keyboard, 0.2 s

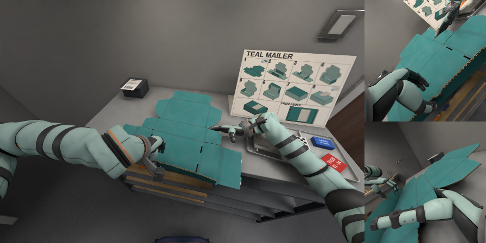R 132 397 269, -66 32 -68, -67 18 72, 81, tips 68 -22 80, 22 120 82, 3 129 86. L -80 370 199, -1 100 -3, -27 -3 -96, 35, tips 13 -15 104, 18 -63 105, 4 -63 105. Base. Head 0 31. Camera 1267, 0 72 70, 100 0 0

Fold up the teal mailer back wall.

L> r22 e2 x1
